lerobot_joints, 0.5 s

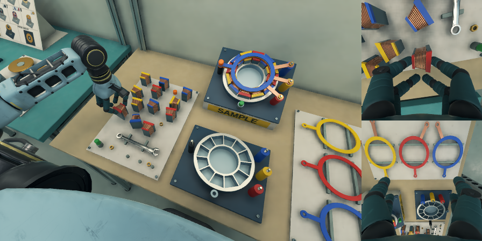R joints 133 74 -119 112 -75 98 36, 414 -339 1131, 0 0 -100, -100 0 0, 112, tips 19 -66 131, 19 66 131, -19 66 131, -19 -66 131. L joints 2 70 -4 114 71 -96 11, 392 395 954, 0 0 -100, -98 22 0, 28, tips 19 21 131, 19 -23 131, -19 -10 127, -19 9 127. Torso joints 756. Base. Camera 119 27 1443, 51 21 -83, 38 -93 0
{"right_j1.pos": 133.5, "right_j2.pos": 74.0, "right_j3.pos": -119.0, "right_j4.pos": 111.5, "right_j5.pos": -74.7, "right_j6.pos": 98.1, "right_j7.pos": 35.9, "right_grip.pos": 100, "right_thumb_x.pos": 18.6, "right_thumb_y.pos": -65.9, "right_thumb_z.pos": 131.1, "right_index_x.pos": 18.6, "right_index_y.pos": 65.8, "right_index_z.pos": 131.2, "right_middle_x.pos": -18.6, "right_middle_y.pos": 65.7, "right_middle_z.pos": 131.2, "right_ring_x.pos": -18.6, "right_ring_y.pos": -65.7, "right_ring_z.pos": 131.2, "left_j1.pos": 2.4, "left_j2.pos": 70.3, "left_j3.pos": -4.2, "left_j4.pos": 114.1, "left_j5.pos": 71.1, "left_j6.pos": -96.4, "left_j7.pos": 11.4, "left_grip.pos": 25, "left_thumb_x.pos": 18.6, "left_thumb_y.pos": 21.5, "left_thumb_z.pos": 130.7, "left_index_x.pos": 18.6, "left_index_y.pos": -22.6, "left_index_z.pos": 131.0, "left_middle_x.pos": -18.6, "left_middle_y.pos": -10.4, "left_middle_z.pos": 127.1, "left_ring_x.pos": -18.6, "left_ring_y.pos": 8.6, "left_ring_z.pos": 126.8, "t1.pos": 755.5, "forward.pos": 0.0, "left.pos": 0.0, "turn_left.pos": 0.0}

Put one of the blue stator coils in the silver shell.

{"right_j1.pos": 133.5, "right_j2.pos": 74.1, "right_j3.pos": -119.0, "right_j4.pos": 111.6, "right_j5.pos": -74.8, "right_j6.pos": 98.1, "right_j7.pos": 35.9, "right_grip.pos": 100, "right_thumb_x.pos": 18.6, "right_thumb_y.pos": -65.8, "right_thumb_z.pos": 131.2, "right_index_x.pos": 18.6, "right_index_y.pos": 65.7, "right_index_z.pos": 131.2, "right_middle_x.pos": -18.6, "right_middle_y.pos": 65.7, "right_middle_z.pos": 131.2, "right_ring_x.pos": -18.6, "right_ring_y.pos": -65.7, "right_ring_z.pos": 131.2, "left_j1.pos": 5.2, "left_j2.pos": 71.7, "left_j3.pos": -2.6, "left_j4.pos": 115.7, "left_j5.pos": 74.4, "left_j6.pos": -100.3, "left_j7.pos": 12.8, "left_grip.pos": 12, "left_thumb_x.pos": 18.6, "left_thumb_y.pos": 14.2, "left_thumb_z.pos": 129.0, "left_index_x.pos": 18.6, "left_index_y.pos": -11.6, "left_index_z.pos": 128.2, "left_middle_x.pos": -18.6, "left_middle_y.pos": -13.1, "left_middle_z.pos": 128.7, "left_ring_x.pos": -18.6, "left_ring_y.pos": 11.0, "left_ring_z.pos": 128.3, "t1.pos": 755.6, "forward.pos": -0.1, "left.pos": 0.0, "turn_left.pos": 0.0}
